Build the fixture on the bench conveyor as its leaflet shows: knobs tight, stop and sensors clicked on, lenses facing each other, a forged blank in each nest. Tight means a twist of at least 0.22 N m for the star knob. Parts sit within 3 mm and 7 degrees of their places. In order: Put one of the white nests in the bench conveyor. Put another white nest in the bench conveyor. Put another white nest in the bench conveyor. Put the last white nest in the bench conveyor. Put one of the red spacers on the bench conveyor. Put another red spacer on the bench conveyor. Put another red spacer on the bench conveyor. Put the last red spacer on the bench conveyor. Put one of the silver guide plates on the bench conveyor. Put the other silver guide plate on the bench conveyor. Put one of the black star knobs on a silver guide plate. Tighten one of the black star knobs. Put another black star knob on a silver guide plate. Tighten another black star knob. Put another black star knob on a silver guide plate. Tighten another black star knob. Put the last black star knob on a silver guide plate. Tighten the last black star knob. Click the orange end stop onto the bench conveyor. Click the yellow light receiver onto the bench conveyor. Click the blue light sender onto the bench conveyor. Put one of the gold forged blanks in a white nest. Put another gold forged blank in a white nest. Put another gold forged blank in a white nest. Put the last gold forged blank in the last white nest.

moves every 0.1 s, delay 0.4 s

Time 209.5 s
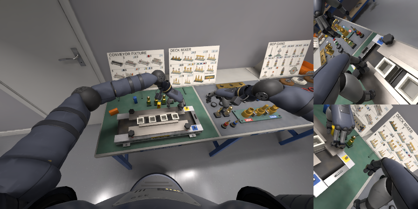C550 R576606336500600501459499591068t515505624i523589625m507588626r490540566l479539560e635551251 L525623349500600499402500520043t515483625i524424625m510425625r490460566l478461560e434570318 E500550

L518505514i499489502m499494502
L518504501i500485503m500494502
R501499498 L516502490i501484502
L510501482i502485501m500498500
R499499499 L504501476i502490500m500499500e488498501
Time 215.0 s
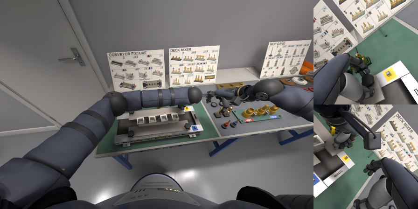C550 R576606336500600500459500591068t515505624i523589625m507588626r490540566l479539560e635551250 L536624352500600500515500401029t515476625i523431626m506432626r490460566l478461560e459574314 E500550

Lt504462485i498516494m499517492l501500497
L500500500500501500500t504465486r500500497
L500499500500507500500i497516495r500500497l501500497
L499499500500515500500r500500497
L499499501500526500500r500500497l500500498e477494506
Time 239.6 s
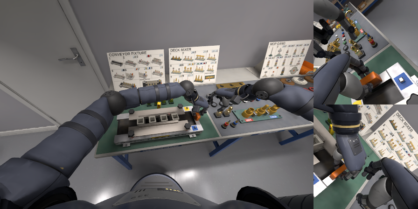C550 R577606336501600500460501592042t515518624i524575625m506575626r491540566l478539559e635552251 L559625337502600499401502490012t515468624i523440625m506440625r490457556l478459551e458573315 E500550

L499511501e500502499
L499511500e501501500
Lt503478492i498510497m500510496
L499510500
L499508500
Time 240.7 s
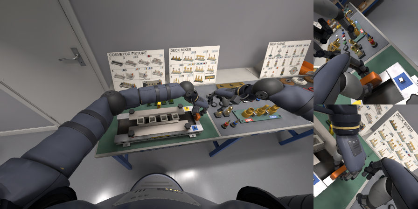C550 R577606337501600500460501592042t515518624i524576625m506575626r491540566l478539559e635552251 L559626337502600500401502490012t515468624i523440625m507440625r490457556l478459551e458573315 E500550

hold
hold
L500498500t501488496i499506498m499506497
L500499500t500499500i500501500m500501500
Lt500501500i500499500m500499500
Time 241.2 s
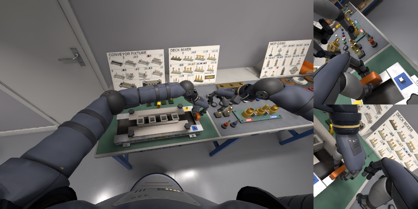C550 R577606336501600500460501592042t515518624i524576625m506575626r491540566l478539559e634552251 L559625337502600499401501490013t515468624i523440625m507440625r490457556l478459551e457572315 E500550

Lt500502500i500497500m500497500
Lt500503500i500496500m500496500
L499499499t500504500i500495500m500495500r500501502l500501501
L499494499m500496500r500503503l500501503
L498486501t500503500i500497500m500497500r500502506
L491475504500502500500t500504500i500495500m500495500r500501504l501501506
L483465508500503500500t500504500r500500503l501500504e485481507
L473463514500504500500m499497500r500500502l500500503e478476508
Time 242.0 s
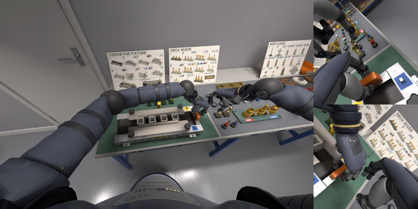C550 R577606336501600500460501592042t515518624i524576625m506575626r491540566l478539559e634552251 L559624337502600499401502490025t515473624i523434625m507434626r490459558l478459552e457572315 E500550

L465465518500505500500r500500502l500500502e473480506
L458474521499506500500r500500502e470490503
L455484522499507501500r500500502e471495501
L453497524500507501500r500500502
L453507524500507501500l501501501
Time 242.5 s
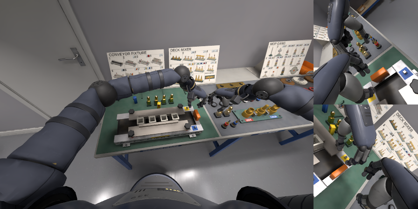C550 R577606336501600500460501592042t515518624i524576625m506575626r491540566l478539559e634552251 L545605344502600500400502497034t515477624i523429626m506429626r490460564l478460558e448563318 E500550

L455517523500507501500
L457525522500506500500
L459530520500506500500
L462533519500505501500e490512496
L470533515500504501500
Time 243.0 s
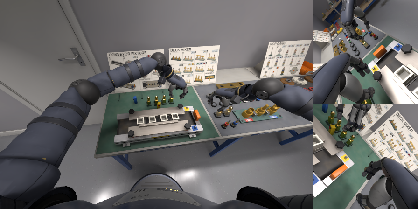C550 R577606336501600500460501592042t515518624i524576625m506575626r491540566l478539559e635552251 L523606356501600500400501509034t515478624i523429626m506429626r490460566l479461560e433564318 E500550

L479530511500503500500
L489522506500502500500
L496513502
L500506500
hold
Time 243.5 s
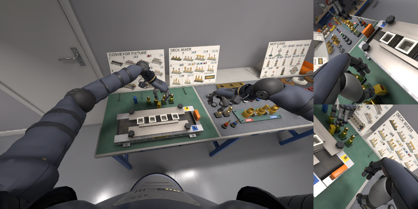C550 R577606336501600500460501592042t515518624i524576625m506575626r491540566l478539559e635552251 L504625366501600499402501518034t515478624i523429626m506429626r490460566l479461560e428572315 E500550

hold
hold
L500503500
L500508500
L500514499501501501500
L500516500i500501500m500501500
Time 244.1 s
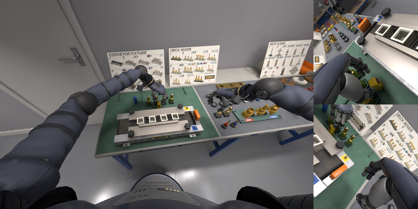C550 R577606336501600500460501592042t515518624i524576625m506575626r491540566l478539559e635552251 L504627366501600499402501518034t515478624i523429626m506429626r490460566l479461560e429574315 E500550

L500514500t500494499i500503499m500504499l500500499
L500511500t500498500i500502500m500502500l500499500
Lt500492499i500504500m500504499r500500499l500500499
Lt500501500i500499500m501500500r500500501l500500501
Lt500495499i500503499m500504499r500500499l500500499
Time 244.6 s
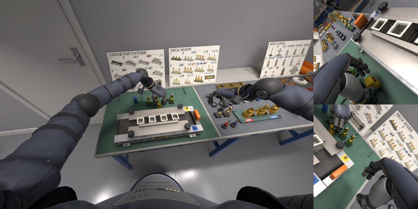C550 R577606336501600500460501592042t515518624i524576625m506575626r491540566l478539559e634552251 L504634366500600500402500519032t515477624i523430625m506430625r490460566l479461560e430577314 E500550

Lt500500501i500503500m500502500r500500501l500500501
Lt500498501m500504501
Lt500498501i500503501m500504501
Lt500496500i500504500m500505500
Lt500500499i500505500m500501500
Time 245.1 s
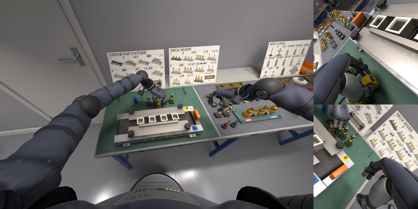C550 R577606336501600500460501592042t515518624i524576625m506575626r491540566l478539559e635552251 L504635366500600500402500519022t515471624i523434625m506434625r490460566l479461560e431578314 E500550

Lt500497499i500502499m500502499
Lt501488497i500504499m500506498r500500498l500500498
Lt502478494i499507497m499509496r500500497l501500497
Lt502475491i498510496m499511495r500500497
Lt502477492i498511496m499512495r500500497l501499497
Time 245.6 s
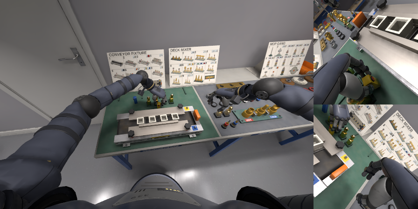C550 R577606336501600500460501592042t515518624i524575625m506575626r491540566l478539559e634552251 L504635366500600500402500519019t515472624i524438625m506437626r490460566l479461560e431578314 E500550

L500495500r500500497
L501488499r500500497l500500498
L507477498500499500500r500500497l500500498e498487504
L515468496500497500500e499483505
L524464494500495500500r500499497l500499498e504482506
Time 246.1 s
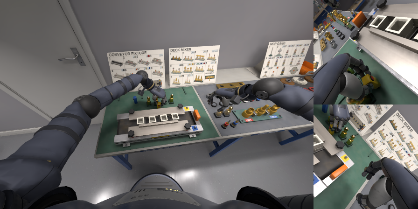C550 R577606336501600500460501592042t515518624i524576625m506575626r491540566l478539559e634552251 L504635366500600500402500519016t515469624i523437625m506438625r490460562l479460556e431578314 E500550

L531464491500494500500
L536465490500493500500
L539468490500492500500r500499498l500499498
L542474489500491500500
L545482488500491500500e527485504
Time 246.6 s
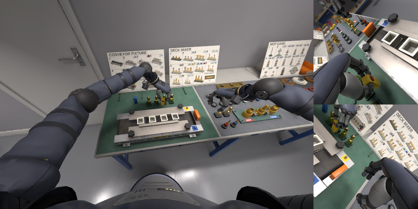C550 R577606336501600499460501592042t515518624i524575625m506575626r491540566l478539559e635552251 L516616363500600500401500511016t515469624i523437625m506438625r490459558l479459553e432570317 E500550

L546490488500491500500r499498499
L543497488500491500500
L534503490500493499500e524493500
L523507494500495499500e517491500
L512513497e509499499
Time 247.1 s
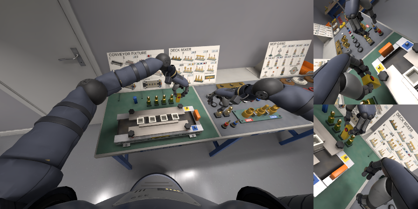C550 R577606336501600499460501592042t515518624i524576625m506575626r491540566l478539559e635552251 L537606357499600500400499496016t515469624i523437625m506438625r490458556l478458551e445561319 E500550

L504519498
L500517500
L500511501501500500500
L500505500
hold
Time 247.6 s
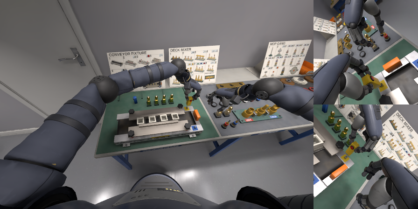C550 R577606336501600500460501592042t515518624i524576625m506575626r491540566l478539559e634552251 L548611353500600499401499488016t515469624i523437625m506438625r490457556l478458551e454561318 E500550

hold
hold
R500500500
L500501500500501499500t501478492
L500502500
L499504500500501499500
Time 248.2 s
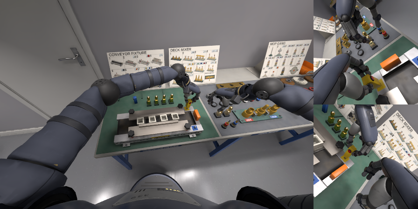C550 R577606336501600500460501592042t515518624i524576625m506575626r491540566l478539559e635552251 L549615353500600500401500488016t515469624i523437625m506438625r490457556l478458551e454562318 E500550

L499505500
L500505500
L500505500
L500505500
L500505500
L500506500
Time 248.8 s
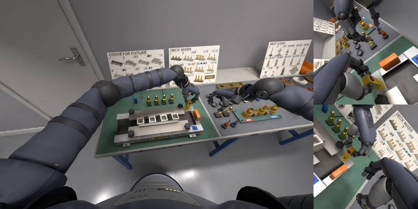C550 R577606336501600500460501592042t515518624i524576625m506575626r491540566l478539559e635552251 L548617354501600500401501490016t515469624i523437625m506438625r490457556l478458551e453564317 E500550

L500506500
L500505500
L499506500
L499508500
L499510500
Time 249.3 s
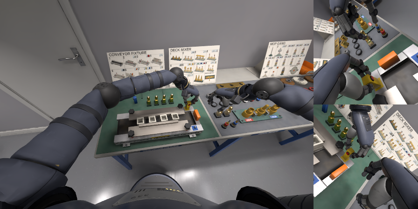C550 R577606336501600500460501592042t515518624i524575625m506575626r491540566l478539559e634552251 L549620354501600500401501490016t515469624i523437625m506438625r490457556l478458551e454566317 E500550

L499511500
L499512500
hold
hold
L499510501
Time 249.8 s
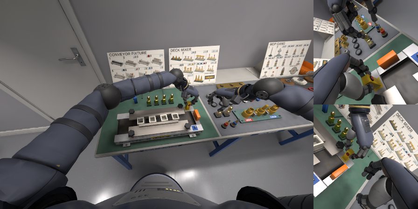C550 R577606337501600500460501592042t515518624i524575625m506575626r491540566l478539559e635552251 L549620354502600501401502490016t515469624i523437625m506438625r490457556l478458551e454567317 E500550

L499508501
L499506501
L499504501
L499501501
L499499501
L499498501
L499497500
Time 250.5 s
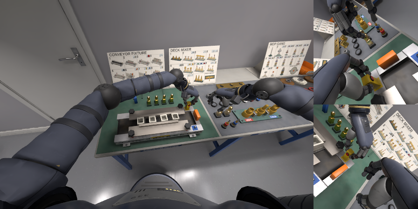C550 R577606337501600500460501592042t515518624i524575625m506575626r491540566l478539559e635552251 L549620354501600501401501490016t515469624i523438625m506438625r490457556l478458551e454567317 E500550

hold
hold
L500498500t501488497i499506499m500506498
L500499500t499500500i500501500m500501500
Lt500501500i500498500m500499500
Lt500502500i500497500m500497500
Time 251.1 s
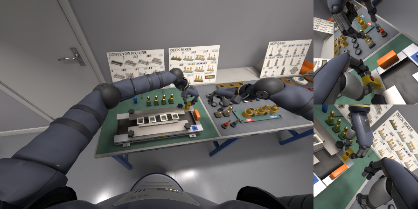C550 R577606336501600500460501592042t515518624i524576625m506575626r491540566l478539559e634552251 L549620353501600500401501490018t515470624i523437626m506437626r490457556l478458551e453566317 E500550

Lt500503500i500496500m500496500
L499499500t500504500i500496500m500495500r500501502l500501501
L499494500r501504503l501503503
L498487500500499501500t500503500i500498500r500501505l501502505e498490502
L490481503500494500500t500503500i500497500m500497499r500501504e489484505
L480479505500488500500r500499505l500500502
L466486509500481500500l500499503
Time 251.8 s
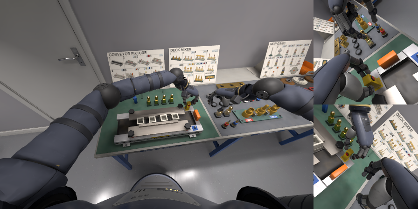C550 R577606336501600500460501592042t515518624i524575625m506575626r491540566l478539559e634552251 L548618354501600500401501490029t515475624i523431625m506431626r490459558l478461553e453566317 E500550

L456494512499475500500r500500503l500500504
L450499515499472500500l500500502
L449500515500470500500r500501502l500500501e458487496
L449500514500470500500e461486494
L449499515499470500500
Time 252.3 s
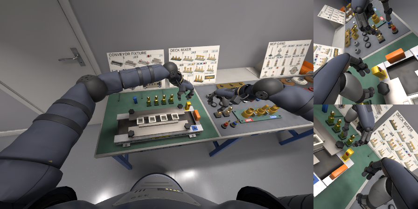C550 R577606336501600500460501592042t515518624i524575625m506575626r491540566l478539559e634552251 L535611358500600500407500462034t515478624i523429625m506428625r490459564l478461558e438558319 E500550

L448500515499469500500
L448500515499469501500
L448500515499470501500
L449500515500470500500e480497492
L449503515500470500500e483496493
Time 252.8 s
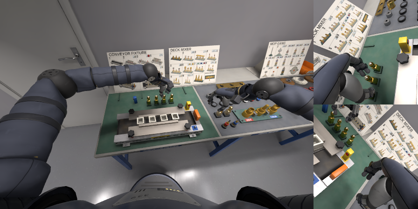C550 R577605336501600500460501592042t515518624i524575625m506575626r491540566l478539559e635552251 L503611368501600500448501415034t515478624i523429625m506428625r490460566l478461559e417552316 E500550

L449506515500470501500
L450514515499471501500
L454521514499473500500
L463528511500478500500
L475529507500485501500e502512500
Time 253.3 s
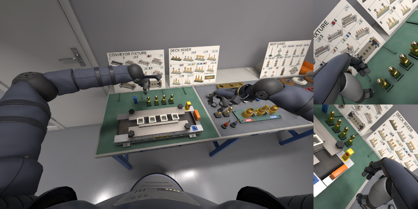C550 R577605337501600500460501592042t515518624i524576625m506575626r491540566l478539559e635552251 L475612377500600500502500400034t515478624i523429625m506428625r490460566l478461559e406552312 E500550

L487523503500492501500e502508500
L496514501
L500507500
hold
hold
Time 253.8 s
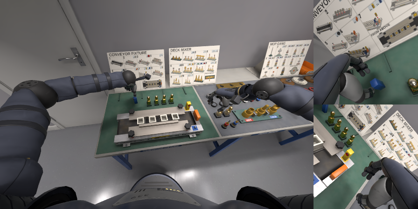C550 R577606336501600500460501592042t515518624i524576625m506575626r491540566l478539559e635552251 L460626381500600499532499405034t515478624i523429625m506428625r490460566l478461559e404558311 E500550

hold
L500504500
L500508500
L500514500
L501517500t500498500i500503500m500503500
L500515500t501494499m500502500
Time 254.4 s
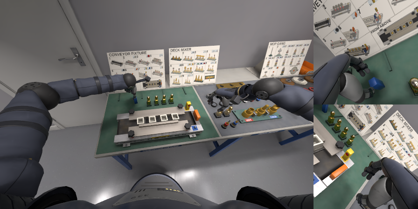C550 R577606336501600500460501592042t515518624i524576625m506575626r491540566l478539559e635552251 L460628381500600500532500405034t515478624i523429625m506428625r490460566l478461559e405560311 E500550

L500510500t500496500i500503500m500502500
L500505500t500496500i500505500m500504500
Lt500497500i500505500
Lt500496500i500505500m500504500
Lt500496500i500505500m500504500
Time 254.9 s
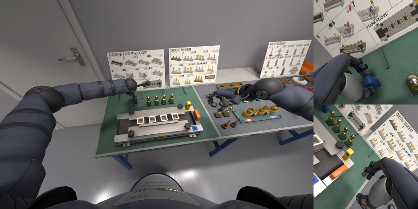C550 R577606336501600500460501592042t515518624i524575625m506575626r491540566l478539559e635552251 L461635381500600500532500405027t515473624i523432625m506431625r490460566l478461559e406564311 E500550

Lt500501500i500501500m500504500
Lm500504500
Lt500494499i500504499m500501500
Lt501483496i499508498m500504498r500500498l501500498
Lt502476492i498512496m500507496r500500497
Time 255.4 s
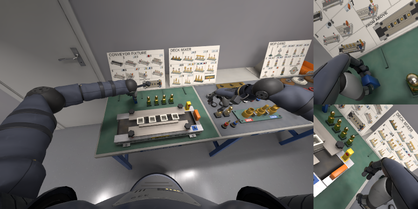C550 R577606336501600500460501592042t515518624i524575625m506575626r491540566l478539559e635552251 L461636381500600500532500405020t515472625i524437626m506437625r490460566l478461559e406564311 E500550

L500499499t503477492i498512496m500509496l501500497
L500494499t503477492i498513496m500510496r500500497
L502486499500501500500r500500497l500500498
L508474495500504500500t503478492r500500497l500500498e497484501
L516464490500508500500r500500497l500499498e495480500
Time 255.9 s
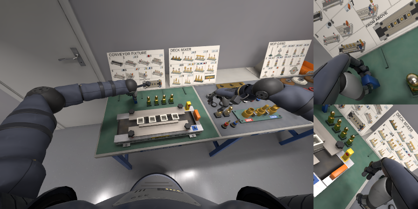C550 R577606336501600500460501592042t515518624i524576625m506575626r491540566l478539559e635552251 L461635381500600500532500405017t515469624i524438626m506437625r490460563l479461557e406564311 E500550

L524460484500513500500e494479499
L531461480500517500500i498513495r500499497l500499498e497480500
L535464477500519500500e500481501
L538469475499521500500e503485503
L542479473499523500500r499499499l500499498e506489503
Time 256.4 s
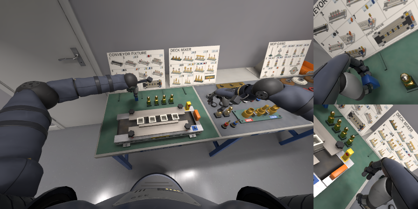C550 R577606336501600499460501592042t515518624i524576625m506575626r491540566l478539559e635552251 L467621377500600500520500402016t515469624i524438626m507437625r490460559l479460554e404556311 E500550

L544487472500524499500e511492505
L545494471500524500500
L545498471500525500500t504478492r500498499
L545500471499525499500
L545501470499524499500
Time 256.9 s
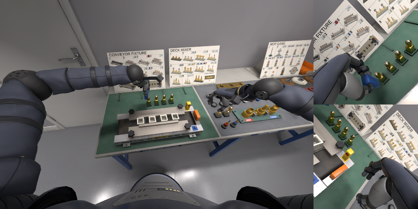C550 R577606337501600500460501592042t515518624i524576625m506575626r491540566l478539559e635552251 L489606362500600500479500402016t515469624i524438625m507437625r490459557l478458551e407548312 E500550

L545500470500524500500e522499508
L545499471500525500500e526498508
L545499471500525500500e528501508
Re501498500 L545500471500524499500e530502507
Re501500500 L544500471500524499500e532501506
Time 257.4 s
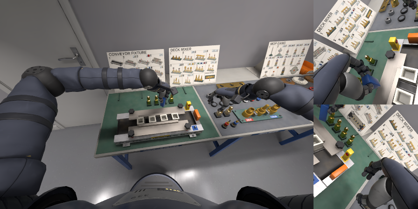C550 R577605336501600500460501592042t515518624i524576625m506575626r491540566l478539559e635552251 L513606346500600500437500423016t515469624i524438626m507437625r490457556l478458551e418549316 E500550

L544501471500525500500e534504505
L544502472500524500500e536504504
L541505473499522499500
L531513479499517499500
L521519486500512499500
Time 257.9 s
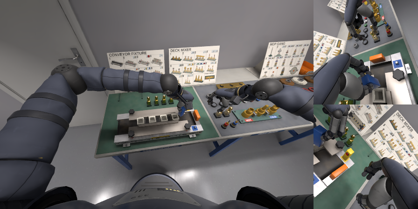C550 R577606336501600500460501592042t515518624i524576625m506575626r491540566l478539559e635551251 L540606327499600500406499465016t515469624i524438626m507437625r490457556l478458550e435550319 E500550

L510518493500506500500
L503512497500502500500
L500506499
hold
hold
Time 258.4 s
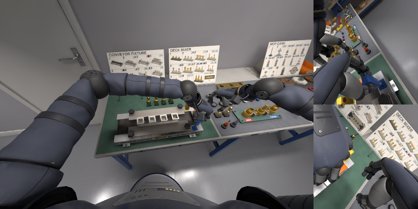C550 R577606336501600500460501592042t515518624i524575625m506575626r491540566l478539559e634551251 L553613319499600499401499488016t515469624i524438626m507437625r490457556l478458550e449556319 E500550

hold
L499500500500498498500
L499502500500496498500
L499504499501497499500
L499505500
L499506500
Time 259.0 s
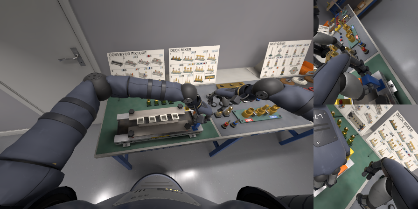C550 R577606336501600500460501592042t515518624i524575625m506575626r491540566l478539559e634551251 L553615319501600499401501486016t515469624i524438626m507437625r490457556l478458550e449557319 E500550

L500506500
L500505500
L500505500
L500505500
L500505500
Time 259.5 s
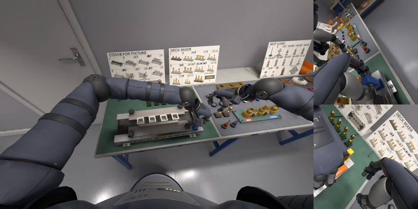C550 R577606336501600500460501592042t515518624i524575625m506575626r491540566l478539559e634551251 L553618319502600500401502484016t515469624i524438626m507437625r490457556l478458550e449559319 E500550

L500506500t504478492m499511495
L499506500
L499507500
L499509500e501501500
L499510500
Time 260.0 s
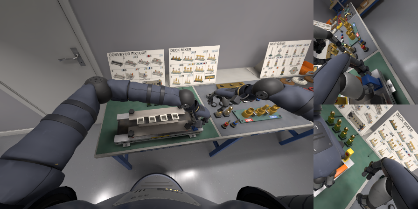C550 R577606337501600500460501592042t515518624i524576625m506575626r491540566l478539559e635551251 L553621319502600500401502484016t516469624i524438625m507437625r490457556l478458550e449561319 E500550

L499511501
Lm499509497
Lt502477492i498512496
L499509500
L499507501
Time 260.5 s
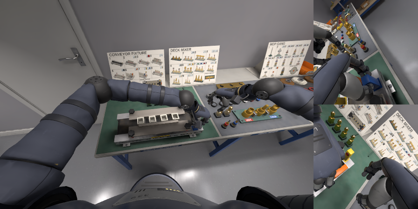C550 R577606337501600500460501592042t515518624i524576625m506575626r491540566l478539559e635551251 L553621319502600501401502484016t516470624i524439625m506438624r490457556l478458550e449560319 E500550

L499505501
L499503501
L499501501
L499499501
L499497501
hold
L499497500
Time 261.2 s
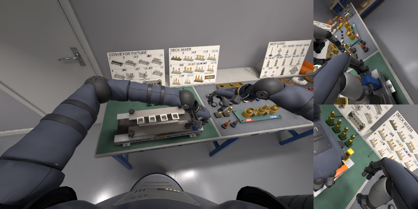C550 R577606337501600500460501592042t515518624i524575625m506575626r491540566l478539559e635551251 L553620319502600500401502484016t515469624i524438625m506438625r490457556l478458550e449560319 E500550

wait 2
Rt500501500m500499500 Lt501483495i498510497m500508497
Rt501507499i500497500m500496499 L499498500t500494499i499503499m500503499
Rt500502500m500498500 Lt500501500i500499500m500499500
Rt501508499i499495500m500496499r500500499 Lt500502500i500498500m500498500
Rt500498500i500499500m500501500r499500500 Lt500503500i500497500m500497500
Rm500501500 L500499500t500504500i500496500m500496500
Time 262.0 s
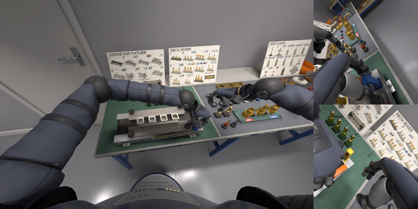C550 R577606336501600500460501592041t515519624i524575625m506575626r491540566l478539559e634551251 L553620319502600500401502484017t515469624i524438626m506437625r490457556l478458550e449559319 E500550

Rr500500501 L500494500t500504500i500495500m500496500r500502504l500502504
Ri500501500 L498487500i500497500r500501503l500501503
L490477501500498500500r500502506l501502505
R499500500 L481471502500496500500
R495499503500501500500 L468474504499493500500r500500504l500500502e468480501
